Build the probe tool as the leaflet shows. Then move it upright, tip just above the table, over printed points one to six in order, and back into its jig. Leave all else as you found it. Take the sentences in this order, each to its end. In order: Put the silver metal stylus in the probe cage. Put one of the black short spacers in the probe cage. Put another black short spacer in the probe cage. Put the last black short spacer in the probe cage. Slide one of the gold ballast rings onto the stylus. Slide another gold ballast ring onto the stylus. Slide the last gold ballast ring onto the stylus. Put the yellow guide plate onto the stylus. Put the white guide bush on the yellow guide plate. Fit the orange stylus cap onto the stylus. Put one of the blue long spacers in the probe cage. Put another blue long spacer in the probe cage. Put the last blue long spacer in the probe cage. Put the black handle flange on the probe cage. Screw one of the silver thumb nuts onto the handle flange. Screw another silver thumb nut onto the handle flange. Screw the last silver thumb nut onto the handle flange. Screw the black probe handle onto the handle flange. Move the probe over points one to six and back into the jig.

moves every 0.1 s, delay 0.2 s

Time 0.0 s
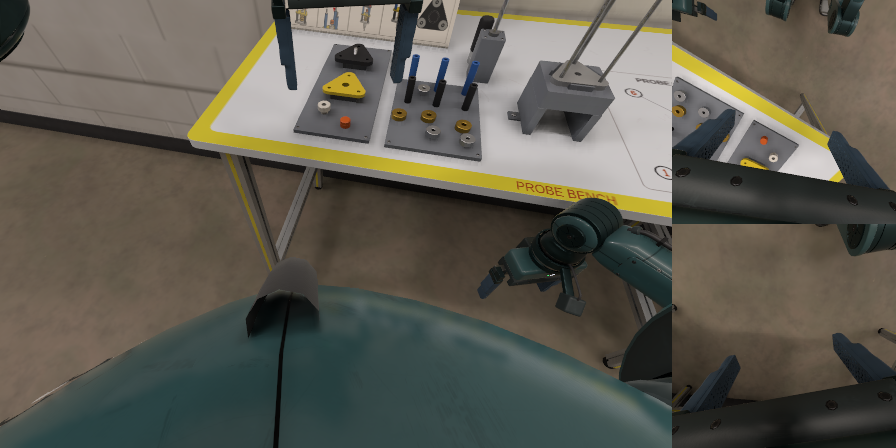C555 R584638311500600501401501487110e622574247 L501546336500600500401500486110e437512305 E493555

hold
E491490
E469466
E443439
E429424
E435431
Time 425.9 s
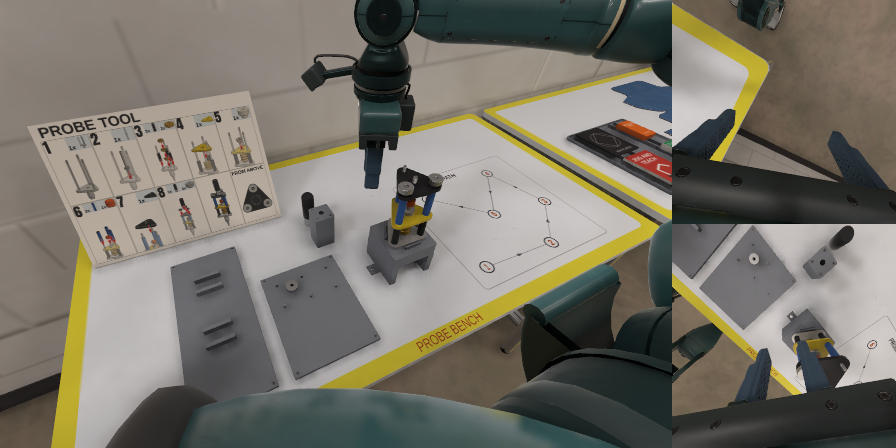C546 R511570346501600500504500600032e584515326 L392597244501600500428500431110e379536171 E474546

R483499495500499501512e484476499
R483499496500495500500
R484500497500490500500
R484501497500486500500
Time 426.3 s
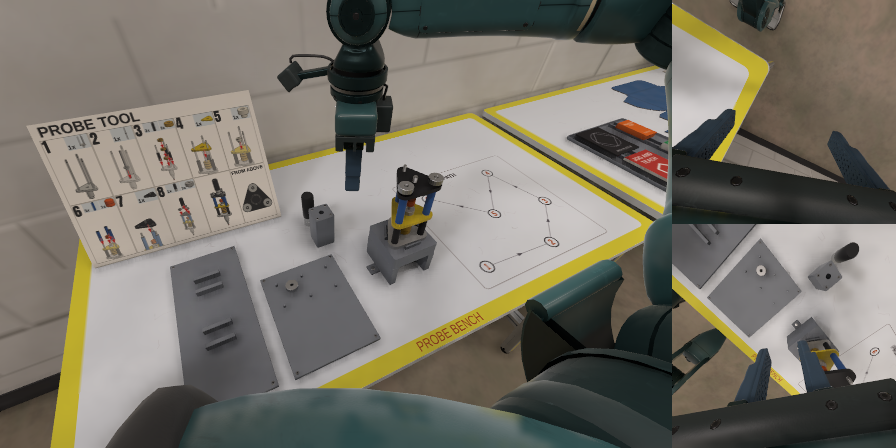C546 R505570344500600500504500600032e578509327 L392596244501600500428500431110e379535171 E474546

R484500496500484500500e486497503
R483500495500484500500
R483500495500485501500
R484500496500485501500
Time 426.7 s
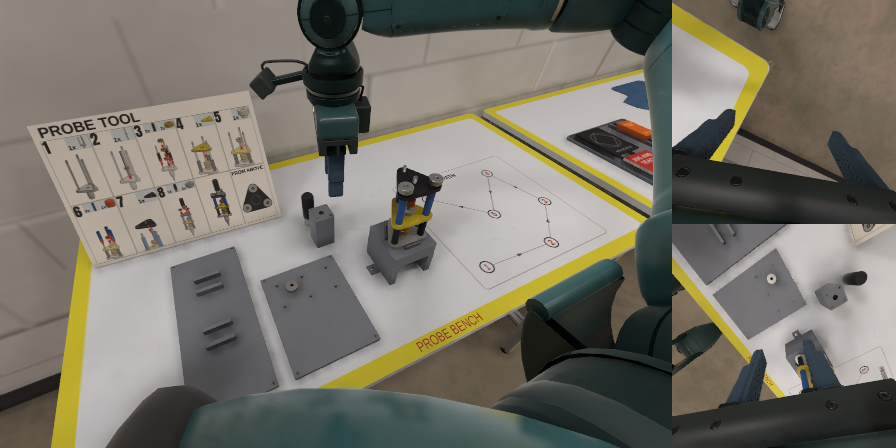C546 R497570342501600500484500599044e571507329 L392596244501600500428500431110e379536171 E474546

R485502496500484500500
R484503496500484500500
R484504496500484500500
R485506496500485500500
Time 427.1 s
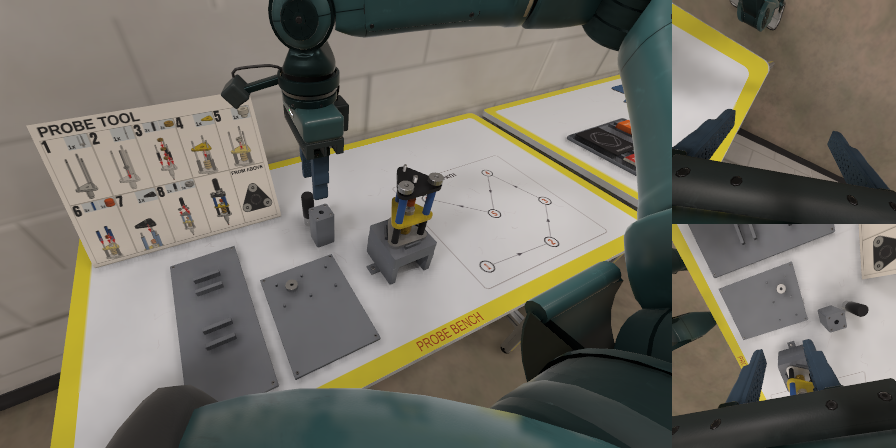C546 R490570340500600500462500592044e565507331 L392596244501600500428500431110e379536171 E474546

R485507496500485500500
R486509496500484500500e486502503
R487511497500484500500
R489513497500485500500
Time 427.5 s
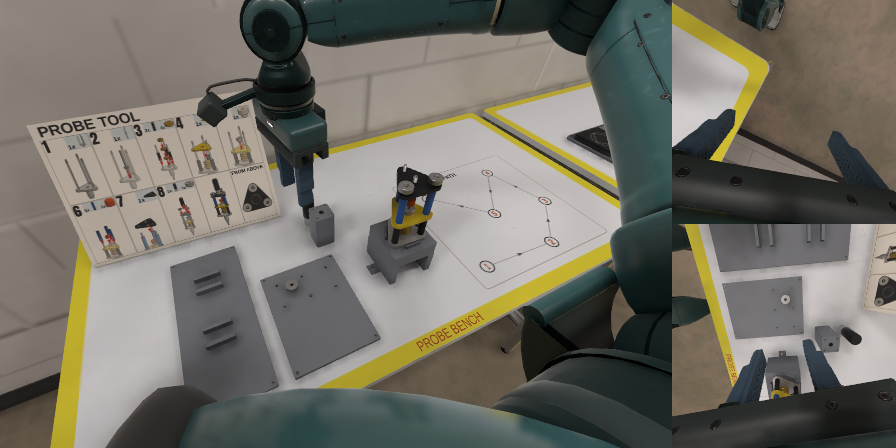C546 R483572338501600500441501581044e558509332 L392596244501600500428500431110e379536171 E474546

R491514498500485501500
R493515498500485501500
R495516499500484500500
R496516499500484500500
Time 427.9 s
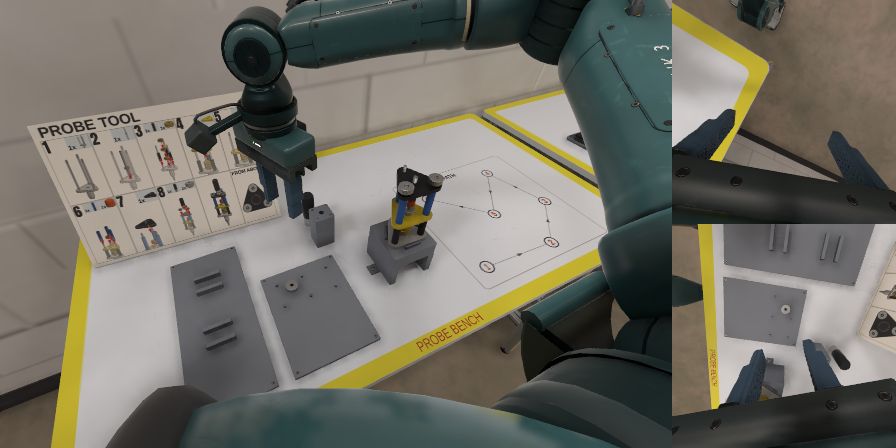C546 R478578337500600500424501565044e553511333 L392596244501600500428500431110e379536171 E474546

R497516500501485500500
R499516500501485500500
R499517500500484500500e497506501
R500517500500484500500
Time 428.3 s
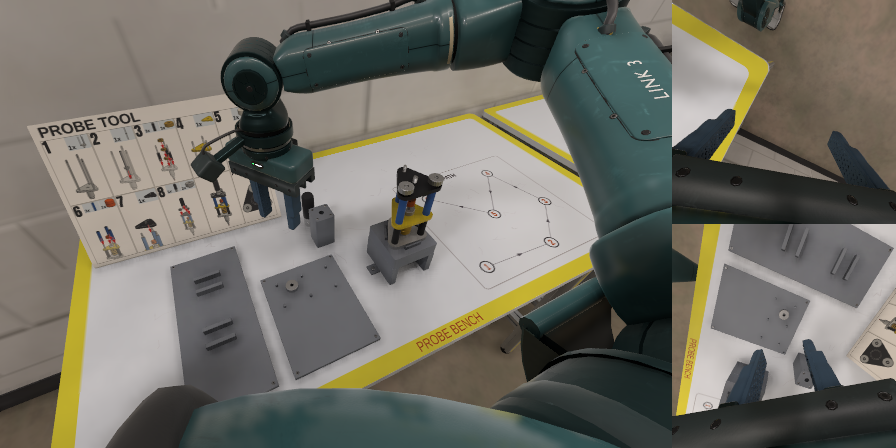C546 R477585336500600500411500546044e551515335 L392596244501600500428500431110e379536171 E474546

R500517500500485500500
R501517500500485500500
R500518501500485500500
R500517501500484500500
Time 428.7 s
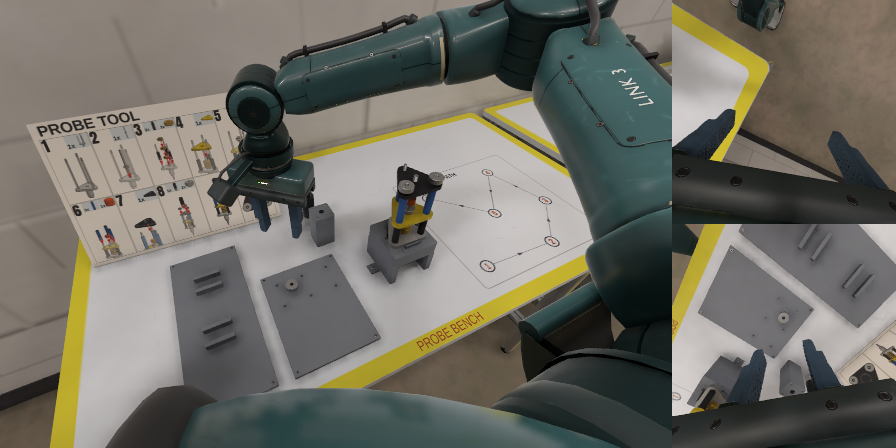C546 R477592336500600501403500524044e550518335 L392596244501600500428500431110e379536171 E474546

R500515501500485500500
R500509500500491500500
R500504500
hold
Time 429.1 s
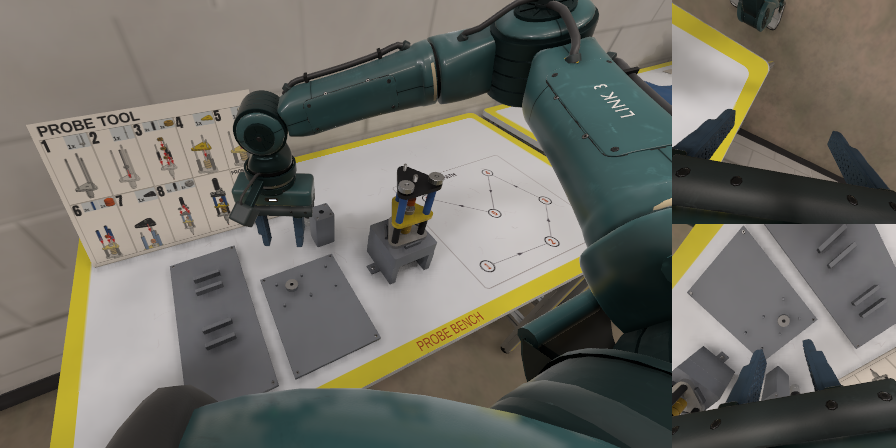C546 R477599337500600500400500501044e549523336 L392596244501600500428500431110e379536171 E474546

hold
R500506500500494500500
R500514500500487500500
R501518499500484500500
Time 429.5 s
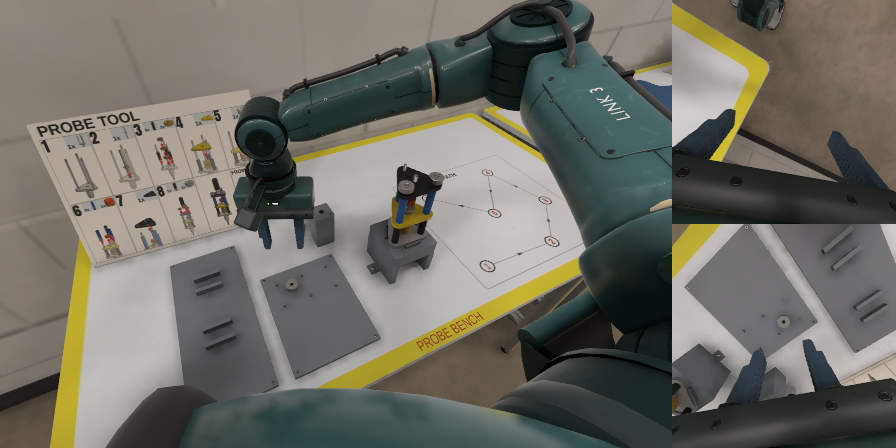C546 R477600337500600501400500498044e549523336 L392596244501600500428500431110e379536171 E474546

R501518499500484500500e498506501
R500517500500485500500
R499516501500485500500
R500517500500486500500
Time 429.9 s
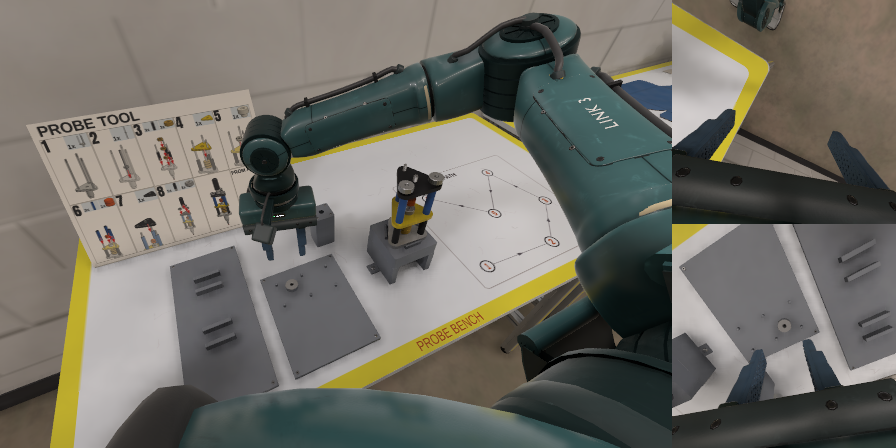C546 R477606336500600500402500480044e548527337 L392596244501600500428500431110e379535171 E474546

R500516500500489501500
R500517500500494501500
R500517500
R500517499
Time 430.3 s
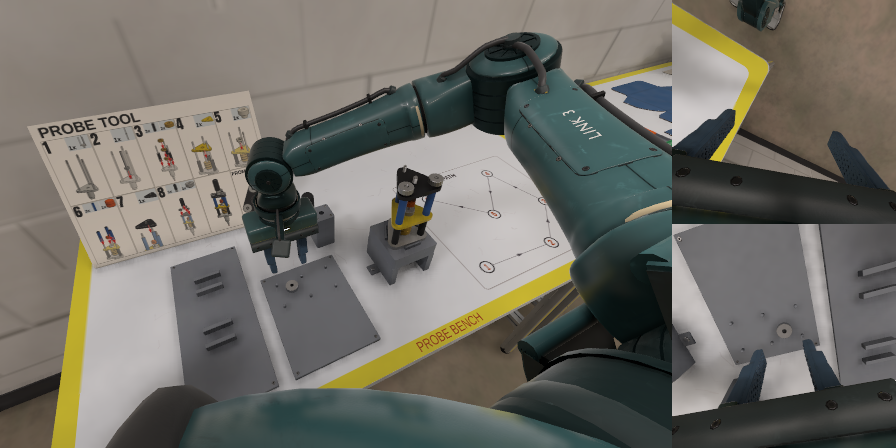C546 R477615337500600500409500458044e547531337 L392597244501600500428500431110e379536171 E474546

R500515499
R500512500
R500509501
R500507500
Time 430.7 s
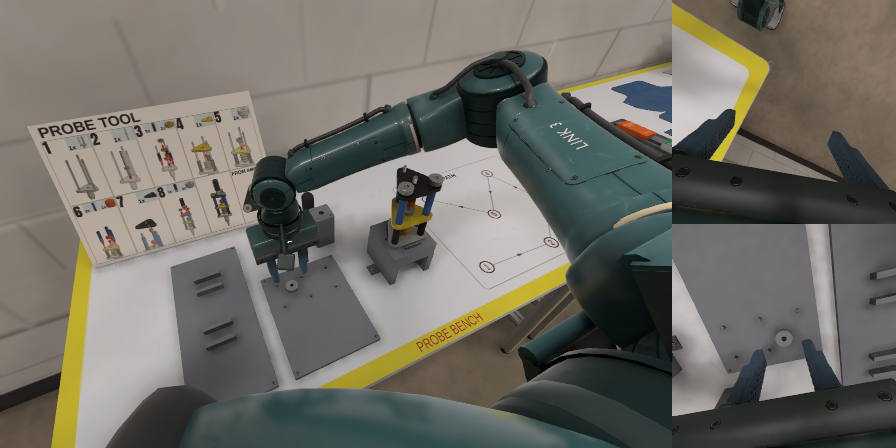C546 R477622336500600500410500456044e546536337 L392597244501600500428500431110e379536171 E474546

R500504499
R500501500
hold
R500500500
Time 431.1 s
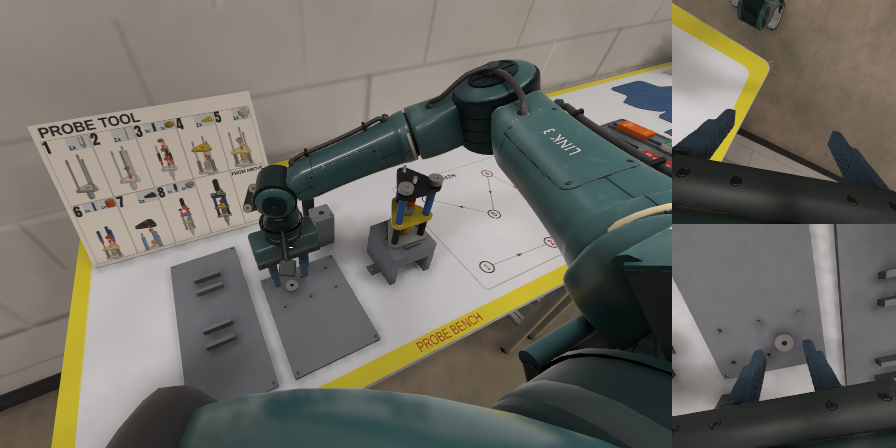C546 R477625337500600500410500456044e545537337 L392597244501600500428500431110e379536171 E474546

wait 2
R500502500e497498500
R500505500
R500509500
R500512499
R499513500
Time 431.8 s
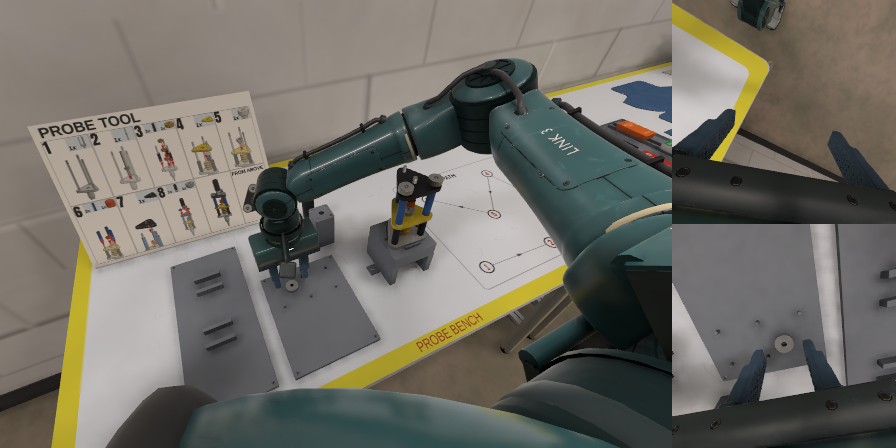C546 R477626337500600500410500456044e545537337 L392597244501600500428500431110e379536171 E474546

R499513500
R500509499
R500505500
hold
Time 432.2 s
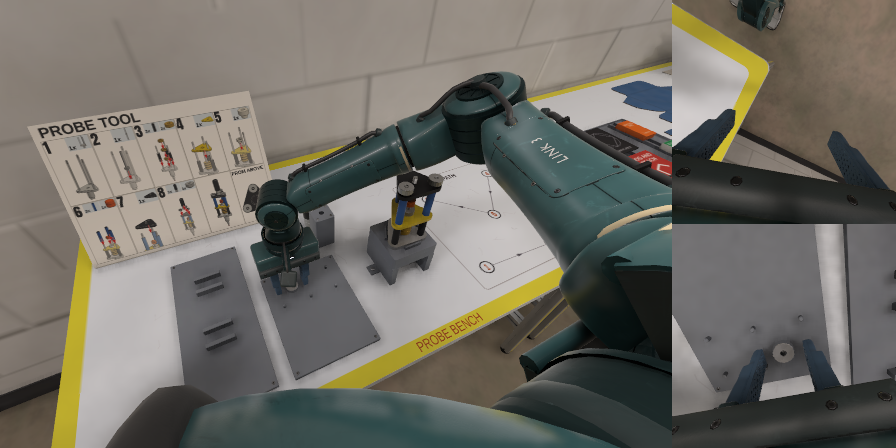C546 R477632336500600500410500456044e544541337 L392597244501600500428500431110e379536171 E474546

hold
hold
R500500500500500500460
R500500500500500500460
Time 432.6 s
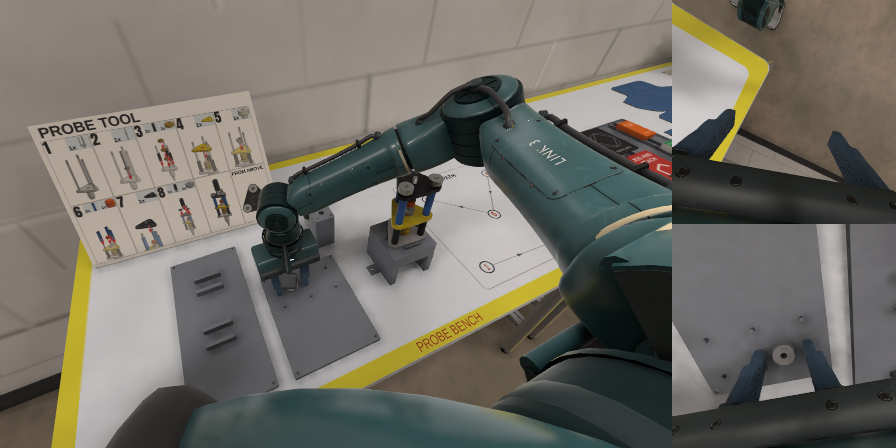C546 R477633336500600500410500456044e543541337 L392597244501600500428500431110e379536171 E474546

R500500500500500500461
hold
hold
hold
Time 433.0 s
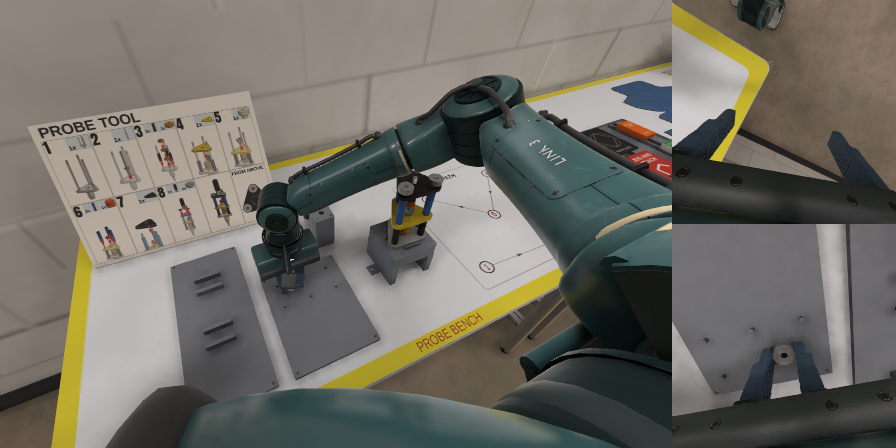C546 R477633336500600500410500456025e543541337 L392597244501600500428500431110e379536171 E474546

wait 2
R500496500
R500492500
R501485500
R501478500
R501470500e505481501
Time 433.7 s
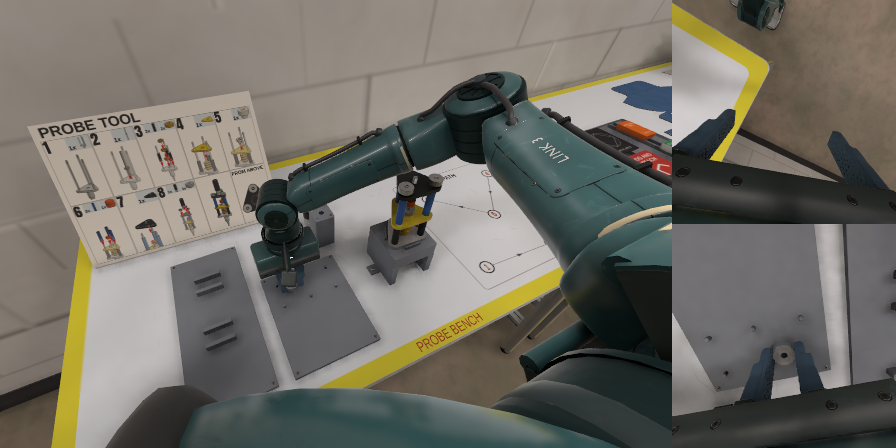C546 R477630336500600500410500456024e544540337 L392597244501600500428500431110e379536171 E474546

R501465499 Le500501500
R500460499
R500458499
R500456500e506476498
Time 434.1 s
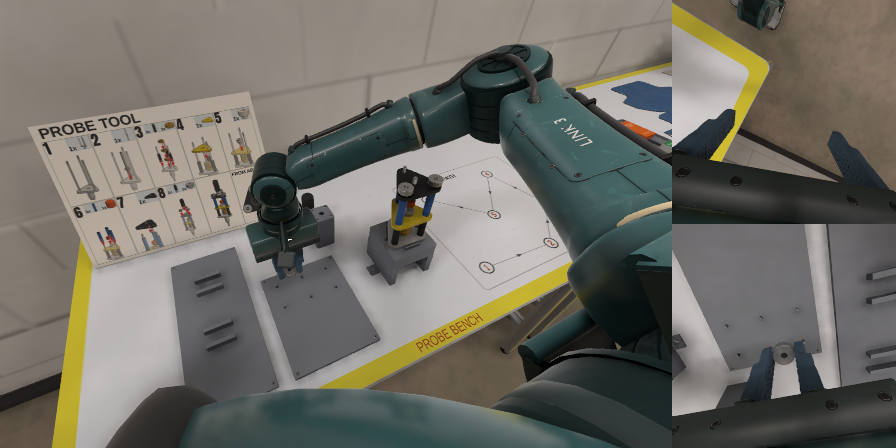C546 R478617336499600501410500456024e547533337 L392597244501600500428500431110e379535171 E474546

R500458500
R499458500
R499458500
R500458501e503479496
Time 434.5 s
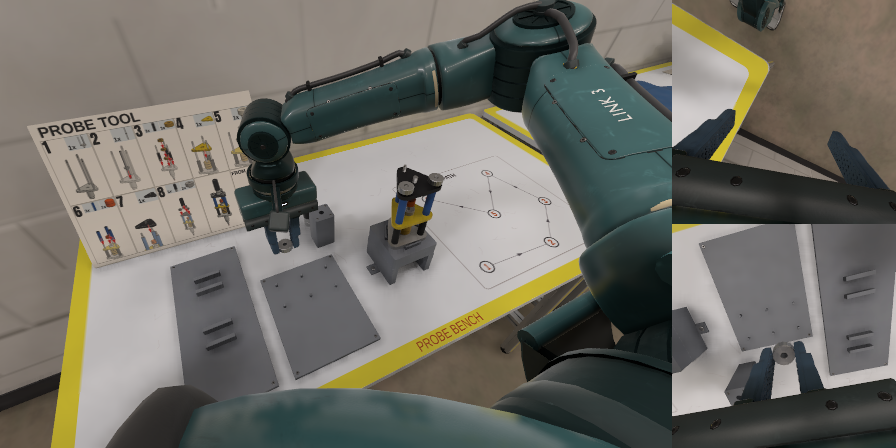C546 R478600336499600501410500456024e550524336 L392596244501600500428500431110e379536171 E474546

R501458502
R506460504
R514465507
R524472512
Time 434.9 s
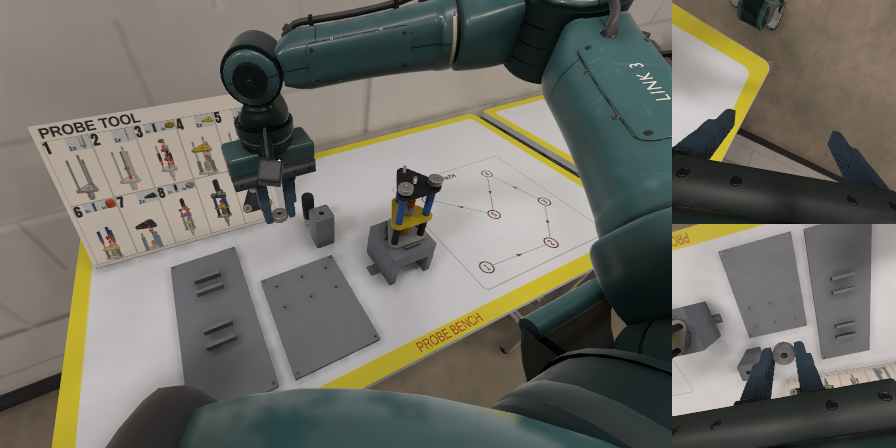C546 R478580337499600501410500456024e552516335 L392597244501600500428500431110e379536171 E474546

R531481517
R536491519e531499493
R538497520
R538499520
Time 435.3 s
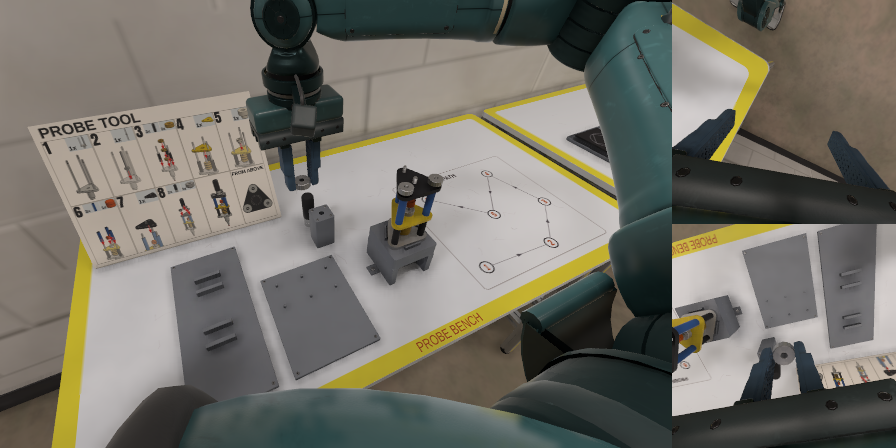C546 R489569342499600500410499456024e562512333 L392597244501600500428500431110e379536171 E474546

R538500520
R538501520
R538502519e526505490
R538501520
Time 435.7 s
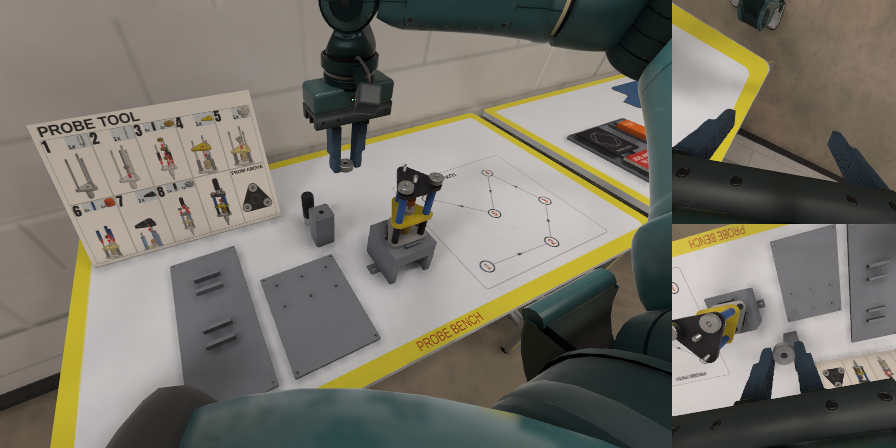C546 R505568351499600500410499456024e575514330 L392596244501600500428500431110e379536171 E474546

R538499520
R536499520
R533501518
R523507513
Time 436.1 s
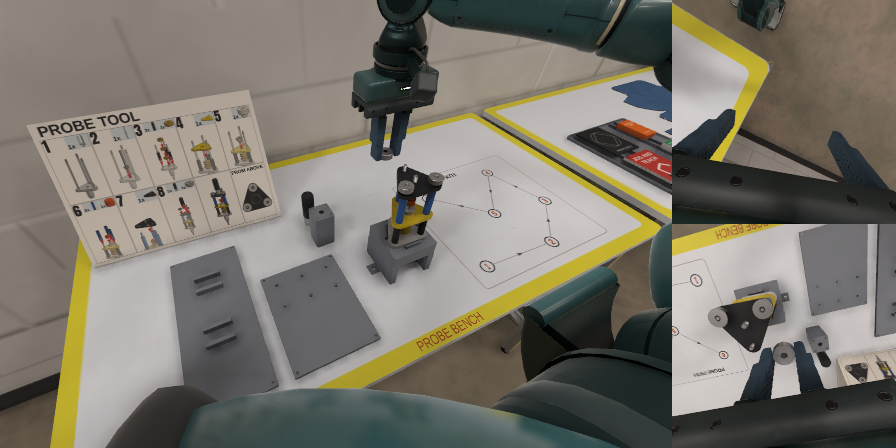C546 R521569360499600500410499456024e587517325 L392596244501600500428500431110e379536171 E474546

R513513507
R505514503
R502510501
R500505500
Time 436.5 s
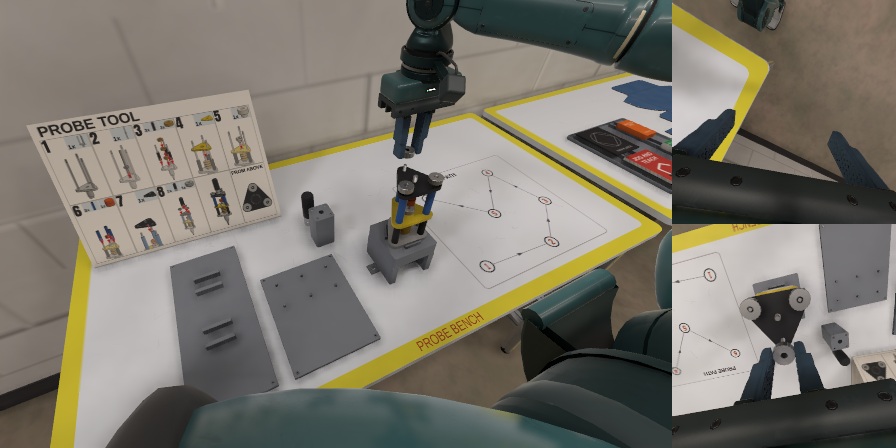C546 R530572365500600500410500456024e592520323 L392596244501600500428500431110e379536171 E474546

hold
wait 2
R500500499
R500501499500500499500
R500502499
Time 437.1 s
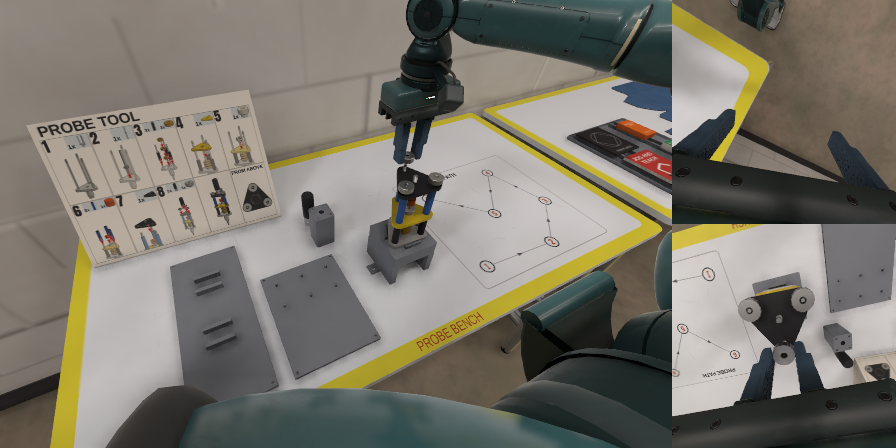C546 R530574365500600500410500456024e592521323 L392596244501600500428500431110e379536171 E474546

R500502499
R500502499
Re500497499
R500501500
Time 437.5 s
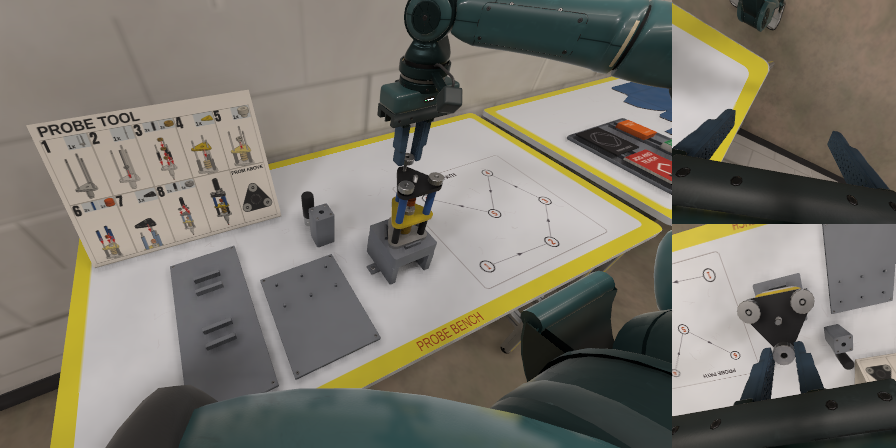C546 R530575365500600500410501456024e592521323 L392596244501600500428500431110e379536171 E474546

hold
R500501500
R500502500
R500502500
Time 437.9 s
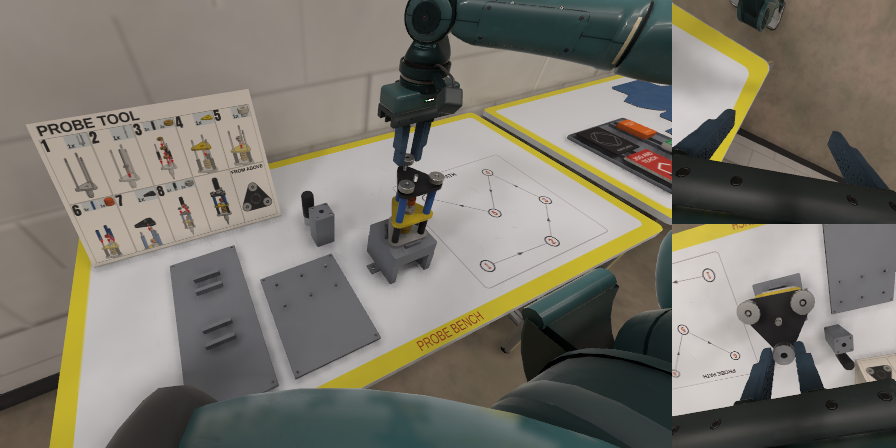C546 R530575364500600501410501456024e592520323 L392596244501600500428500431110e379536171 E474546

hold
R500501500
R500502500
hold
